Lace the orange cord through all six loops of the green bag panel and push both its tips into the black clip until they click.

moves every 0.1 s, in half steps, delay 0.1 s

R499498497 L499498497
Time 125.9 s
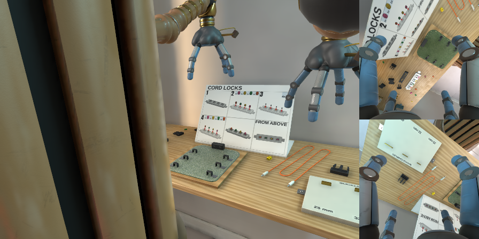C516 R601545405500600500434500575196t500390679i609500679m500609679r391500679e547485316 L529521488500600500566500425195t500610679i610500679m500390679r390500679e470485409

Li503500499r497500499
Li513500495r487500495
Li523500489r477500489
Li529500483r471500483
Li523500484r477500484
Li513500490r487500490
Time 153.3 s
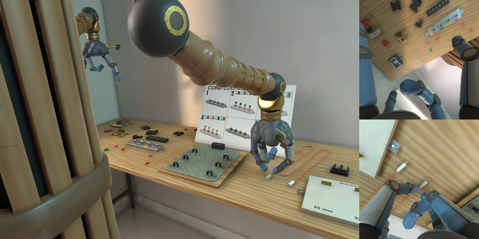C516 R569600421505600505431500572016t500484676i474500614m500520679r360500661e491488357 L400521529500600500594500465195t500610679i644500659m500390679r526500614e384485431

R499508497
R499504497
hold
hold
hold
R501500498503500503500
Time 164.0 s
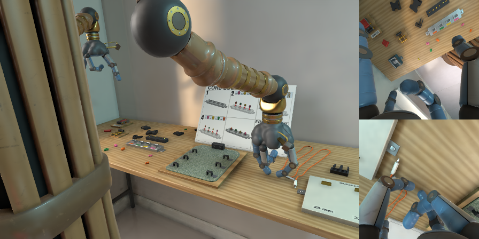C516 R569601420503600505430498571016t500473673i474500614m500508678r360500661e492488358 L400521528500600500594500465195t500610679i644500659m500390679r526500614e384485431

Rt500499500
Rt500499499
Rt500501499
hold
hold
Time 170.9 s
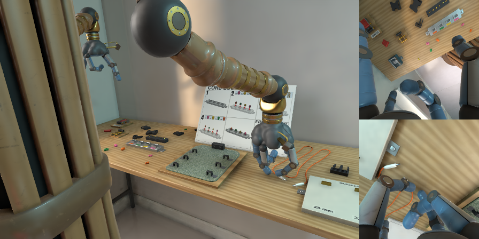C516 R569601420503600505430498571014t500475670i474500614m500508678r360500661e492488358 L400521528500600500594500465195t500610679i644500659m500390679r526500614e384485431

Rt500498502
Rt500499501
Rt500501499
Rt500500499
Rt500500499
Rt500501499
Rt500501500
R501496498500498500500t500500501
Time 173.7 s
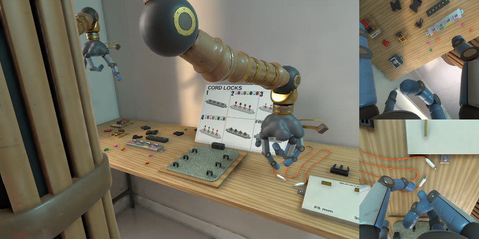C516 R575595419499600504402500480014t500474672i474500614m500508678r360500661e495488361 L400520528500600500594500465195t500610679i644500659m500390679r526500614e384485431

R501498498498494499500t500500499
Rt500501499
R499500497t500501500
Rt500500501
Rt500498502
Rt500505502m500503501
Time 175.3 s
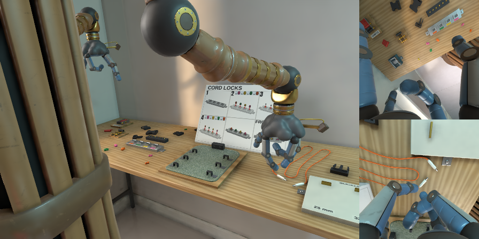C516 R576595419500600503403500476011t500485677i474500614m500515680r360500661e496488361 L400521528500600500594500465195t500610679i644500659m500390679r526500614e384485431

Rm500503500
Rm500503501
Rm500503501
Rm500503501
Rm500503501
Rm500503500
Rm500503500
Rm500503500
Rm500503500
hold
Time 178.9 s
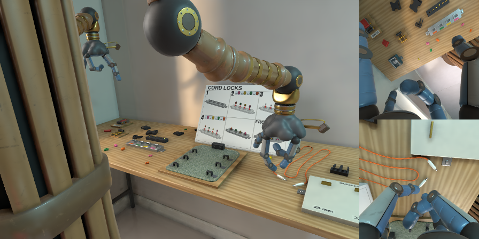C516 R576595419497600502403497474014t500489676i474500614m500522679r360500661e497488363 L400520528500600500594500465195t500610679i644500659m500390679r526500614e384485431

R505508504491490516500
R504510501491492516500
R503512499494494510500
R501512498495496507500
R498510499
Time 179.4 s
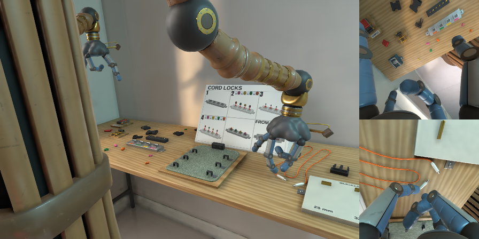C516 R577599420483598494407482467014t500489676i474500614m500522679r360500661e507486374 L400521529500600500594500465195t500610679i644500659m500390679r526500614e384485431

R500508500
hold
hold
hold
R496500499501500496500
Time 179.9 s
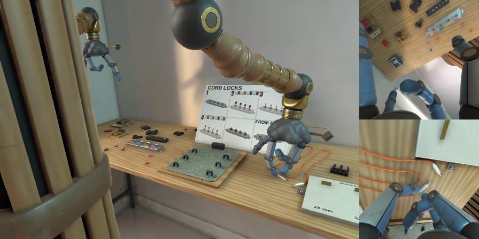C516 R577601420482598493408481467014t500489676i474500614m500522679r360500661e509486377 L400520528500600500594500465195t500610679i644500659m500390679r526500614e384485431

R496500499502500494500
R496500499503500493500
R498498499504500491500
R496498499504500491500
R496500499
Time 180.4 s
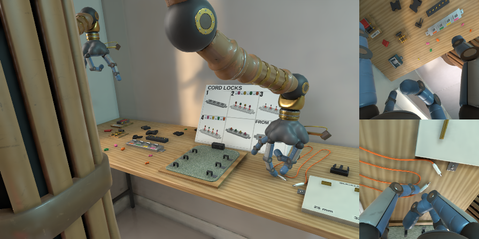C516 R577601419488599495407487466014t500489676i474500614m500522679r360500661e506487373 L400520528500600500594500465195t500610679i644500659m500390679r526500614e384485431

R498500499503500497500
hold
R499498497500500500500
hold
hold
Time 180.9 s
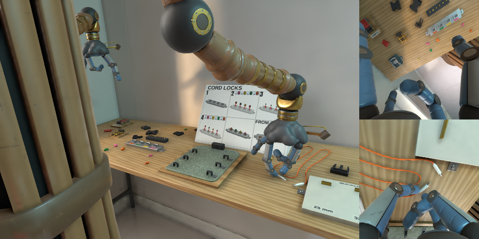C516 R577601420490599496407489466014t500489676i474500614m500522679r360500661e504487371 L400521528500600500594500465195t500610679i644500659m500390679r526500614e384485431

hold
R499500497
hold
R498500499
hold
R498500499
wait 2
R500500500
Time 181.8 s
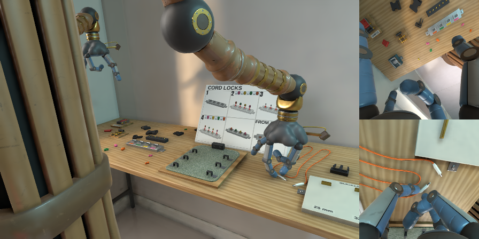C516 R576602420490599496407489466014t500489676i474500614m500522679r360500661e504487371 L400521528500600500594500465195t500610679i644500659m500390679r526500614e384485431

hold
R499500497
R499500497
hold
R498500499t500501499
hold
R498500499t500502499
Rt500500499
Rt500499501
Rt500499501
hold
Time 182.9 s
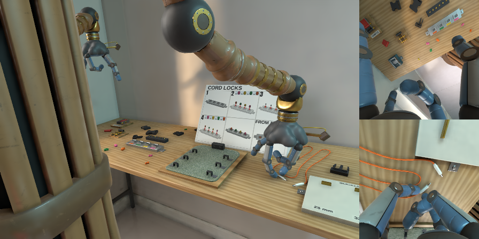C516 R576602420490599496407489466012t500490675i474500614m500521679r360500661e505487372 L400520528500600500594500465195t500610679i644500659m500390679r526500614e384485431

hold
Rt500501499
Rt500500499m499500500
Rm499497500
hold
Rt500500501
hold
Rt500500501
hold
Rm500499500
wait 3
R501498498t500498502
hold
Rt500498501
Rt500499499
Rt500499498
Rt500499498
Rt500500499
R498498499t500499502m500499500
hold
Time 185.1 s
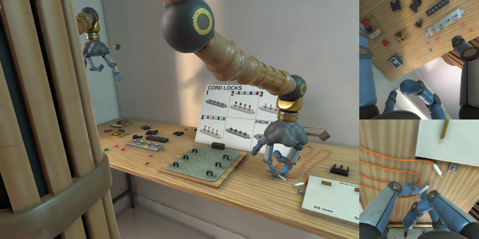C516 R576602420490599496407489466012t500488676i474500614m500519679r360500661e505487372 L400520528500600500594500465195t500610679i644500659m500390679r526500614e384485431

Rt500499503
Rt500500501
R496500499t500502499
R494502498t500504496
Rt500505496
Rt500502498
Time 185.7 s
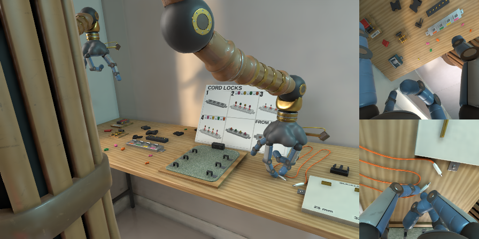C516 R576602420490599496407489466007t500491674i474500614m500518679r360500661e504487371 L400521528500600500594500465195t500610679i644500659m500390679r526500614e384485431

Rt500497502
Rt500495504m500499500
hold
Rt500497502
Rt500499501m500492499
Rt500500499
Rt500502497m500492499
R499500497m501492499
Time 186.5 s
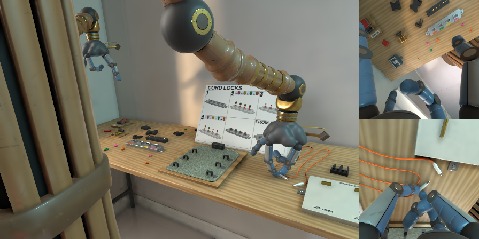C516 R576602420490599496407489466003t500489676i474500614m500511678r360500661e504487371 L400520528500600500594500465195t500610679i644500659m500390679r526500614e384485431

Rt500500501m501492499
Rt500498503
Rt500497503m501497499
Rt500498502m501502499
Rm501508502
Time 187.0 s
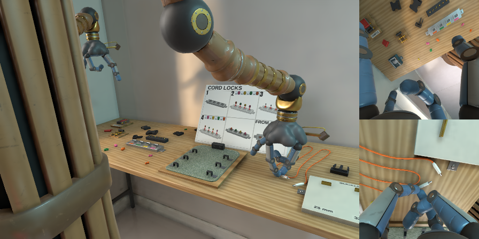C516 R576602419490599496407489466000t500488677i474500614m500506678r360500661e504487371 L400521528500600500594500465195t500610679i644500659m500390679r526500614e384485431

Rt500500499m501508502
Rt500501498m500506502
Rt500503496m499505501
Rt500501500m498505502
Rt500498503m498504503
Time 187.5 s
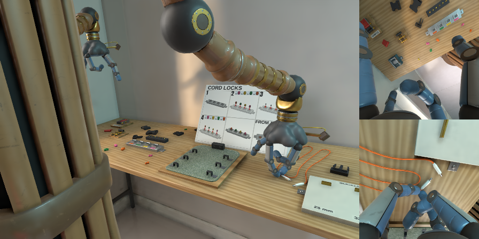C516 R576602419490599496407489466000t500491674i474500614m500511678r360500661e504487371 L400520528500600500594500465195t500610679i644500659m500390679r526500614e384485431

Rm498502503
Rt500497502m498499501
Rt500499500m499499501
Rt500501498
Rt500503496
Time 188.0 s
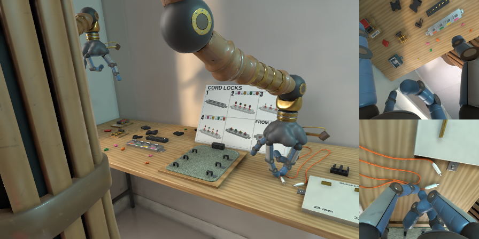C516 R576602419490599496407489466002t500488677i474500614m500509679r360500661e504487371 L400521528500600500594500465195t500610679i644500659m500390679r526500614e384485431

Rt500501499m499501500
Rt500499502
R500502500t500498503m500505500
Rt500497503m500506501
Rm500505500
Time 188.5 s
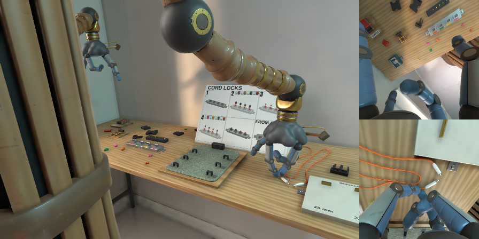C516 R576602419490599496407489466000t500491675i474500614m500511679r360500661e504487371 L400521528500600500594500465195t500610679i644500659m500390679r526500614e384485431

Rm501500500
Rt500497502m501496500
Rm500496500
hold
Rm499496499
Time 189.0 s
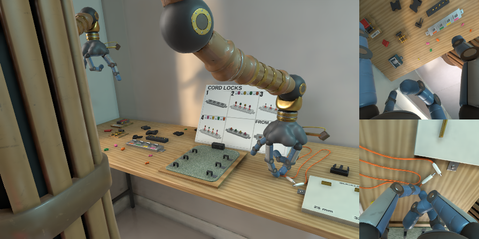C516 R576602419490599496407489466001t500491676i474500614m500511679r360500661e504487371 L400520528500600500594500465195t500610679i644500659m500390679r526500614e384485431

Rm499496499
Rm500496498
Rm500498498
Rm500500499
Rm500501501
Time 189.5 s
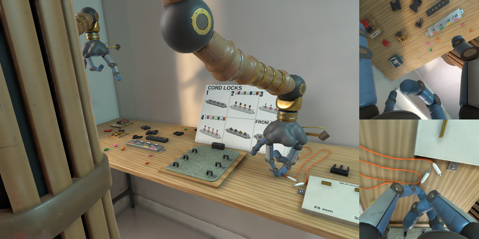C516 R576602419490599496407489466000t500491676i474500614m500508678r360500661e504487371 L400521528500600500594500465195t500610679i644500659m500390679r526500614e384485431

Rm500501501
hold
Rm501501500
hold
Rm501502500
Rm501502499
Rm500501500
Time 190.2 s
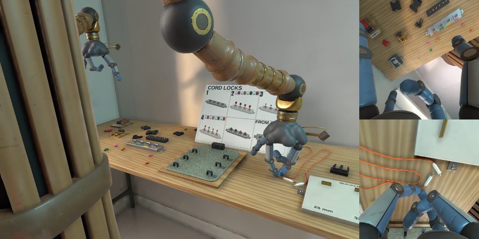C516 R576602419490599496407489466000t500491675i474500614m500510679r360500661e504487371 L400520528500600500594500465195t500610679i644500659m500390679r526500614e384485431

hold
Rm499499501
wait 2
Rm499498499
hold
Rm499498499
R498498499m500500499
R498492499m501500500
R501488496
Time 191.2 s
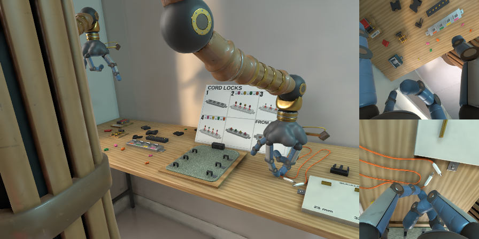C516 R576602419490599496407489466000t500490676i474500614m499509679r360500661e504487371 L400521528500600500594500465195t500610679i644500659m500390679r526500614e384485431

R503486493501498498500m500501501
R507488488t500499500
R509492484500498500500
R509496482500496500500
R511496483500496500500
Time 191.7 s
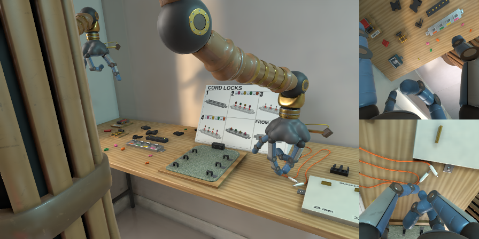C516 R577599417491600496407490465003t500488677i474500614m500510679r360500661e503487369 L400520528500600500594500465195t500610679i644500659m500390679r526500614e384485431

R510496485
R506498490
R504498491e508500497
R504498489500498500500
R505500487
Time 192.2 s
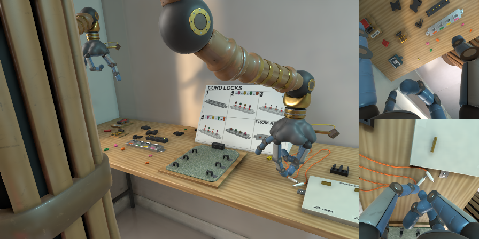C516 R580599414491599496408490463003t500487677i474500614m500510679r360500661e504487369 L400520528500600500594500465195t500610679i644500659m500390679r526500614e384485431

R504500491e509498493
R502498494
hold
hold
hold
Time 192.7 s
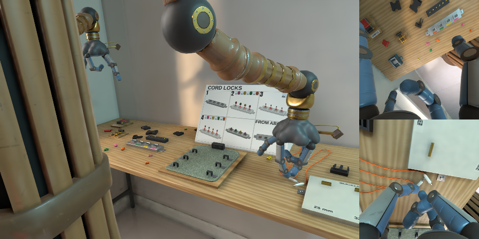C516 R581599412491599496408490463003t500487677i474500614m500510679r360500661e505487368 L400520528500600500594500465195t500610679i644500659m500390679r526500614e384484431

hold
Rm500508501
hold
Rm500508501
Rm500508501
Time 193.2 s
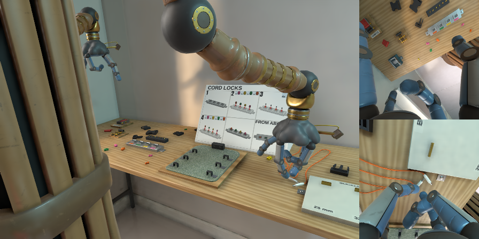C516 R581599412491599496408490462009t500487677i474500614m500516680r360500661e505487368 L400520528500600500594500465195t500610679i644500659m500390679r526500614e384484431

Rm500507500
Rm500504499
Rm500501499
hold
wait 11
R501496498502502494500
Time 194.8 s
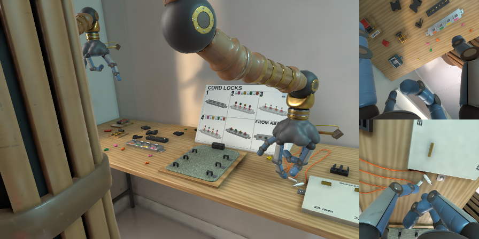C516 R581599412491599496408490462016t500487677i474500614m500522679r360500661e505487368 L400520528500600500594500465195t500610679i644500659m500390679r526500614e384484431

R504490495504504489500
R503488493505504487500
R500490494505504487500
R499494497
hold
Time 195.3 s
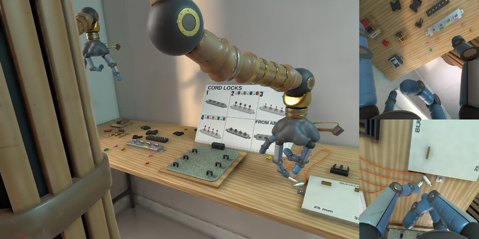C516 R582597411500600500406500465016t500487677i474500614m500522679r360500661e498488365 L400520528500600500594500465195t500610679i644500659m500390679r526500614e384484431

hold
hold
Rt500487502m500492500
R499498497t500486502m500490497
Rt500486502m500488496
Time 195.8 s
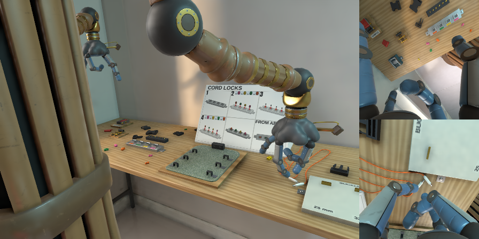C516 R582597411500600500406500465019t500481678i474500614m500519680r360500661e498488364 L400521529500600500594500465195t500610679i644500659m500390679r526500614e384484431

Rt500486501m500486494
Rt500486500m500488495
Rt500486500m500489495
Rt500493498
hold
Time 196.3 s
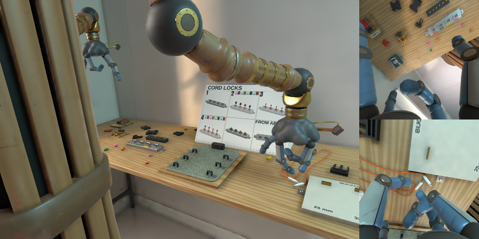C516 R582597411500600500406500465023t500459679i474500614m500501672r360500661e498488364 L400521528500600500594500465195t500610679i644500659m500390679r526500614e384484431

hold
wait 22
Rt500504500
hold
hold
hold
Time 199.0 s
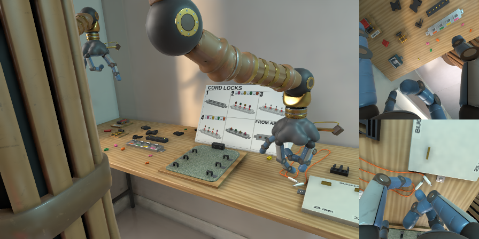C516 R582597411500600500406500465018t500462678i474500614m500499671r360500661e498488364 L400520528500600500594500465195t500610679i644500659m500390679r526500614e384484431

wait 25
Rt500508500m500502502
hold
Rm500502501
hold
hold
hold
hold
hold
hold
R499500497501500496500
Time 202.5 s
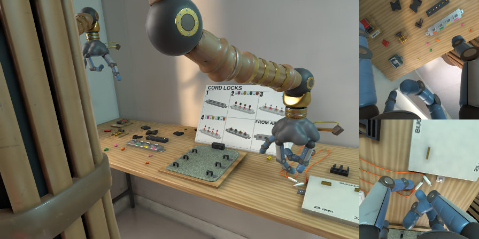C516 R582597411500600500406500465012t500470678i474500614m500501672r360500661e498488364 L400520528500600500594500465195t500610679i644500659m500390679r526500614e384484431

R497502497504498491500
R495504496504496489500
R495504496504496489500
R496504494504496489500e483500478
R496504494505494487500
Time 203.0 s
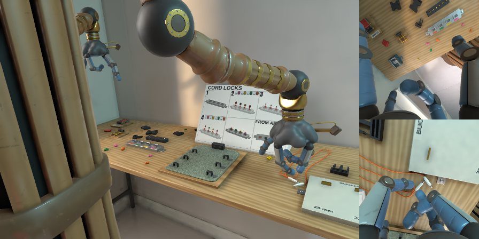C516 R582598411507600503407508463012t500470678i474500614m500501672r360500661e493488362 L400520528500600500594500465195t500610679i644500659m500390679r526500614e384484431

R499506493509492482500e476500462
R496508490509494482500
R497506492507494483500e480498468
R498510495504496489500
R498512499
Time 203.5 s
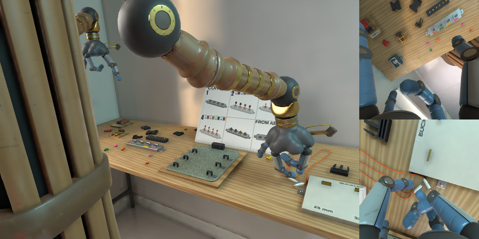C516 R582600410520597510412523459012t500470678i474500614m500501672r360500661e487488354 L400520528500600500594500465195t500610679i644500659m500390679r526500614e384484431

R498512499
R500508500
hold
hold
Rm500502502
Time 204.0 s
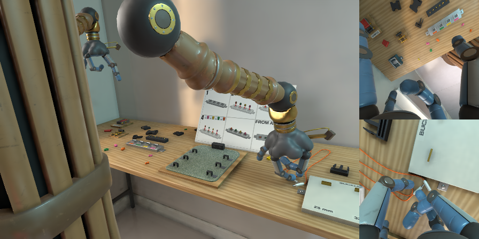C516 R582602410522597511412525459011t500470678i474500614m500500671r360500661e487488353 L400521529500600500594500465195t500610679i644500659m500390679r526500614e384484431

Rm501502503
Rm501503503
Rm501504503
Rm501506503
Rm501507503
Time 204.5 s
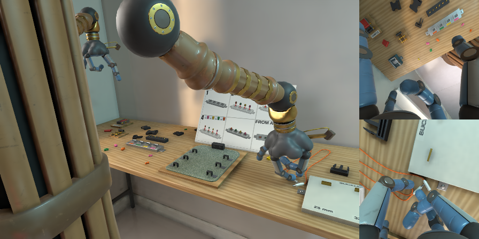C516 R582602410522597511412525459011t500470678i474500614m500500672r360500661e487488353 L400521528500600500594500465195t500610679i644500659m500390679r526500614e384484431

R495500496m501508503
R493500495
R495502496
R498502499m500499500
R498502499m499495498
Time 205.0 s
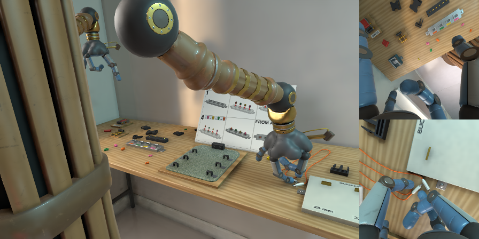C516 R581603409522597511412525459018t500470678i474500614m501507675r360500661e486488353 L400520528500600500594500465195t500610679i644500659m500390679r526500614e384484431

hold
Rm499496498
hold
hold
hold
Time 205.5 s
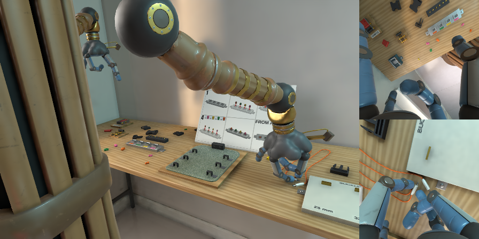C516 R581603409522597511412525459013t500470678i474500614m500502672r360500661e486488353 L400520528500600500594500465195t500610679i644500659m500390679r526500614e384484431

hold
hold
R499500497
R501502498
hold
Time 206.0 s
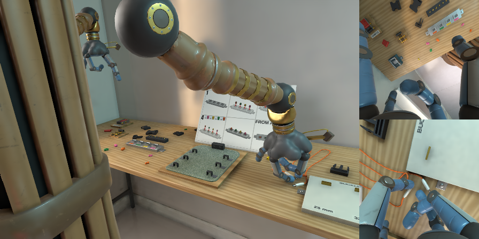C516 R581603409522597511412525459012t500470678i474500614m500501672r360500661e486488353 L400521528500600500594500465195t500610679i644500659m500390679r526500614e384484431

hold
R498500499
hold
hold
R501500498
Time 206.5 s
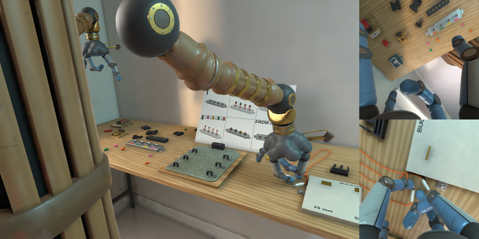C516 R581604409522597511412525459012t500470678i474500614m500501672r360500661e487488353 L400521528500600500594500465195t500610679i644500659m500390679r526500614e384484431

hold
hold
R498500499
hold
hold
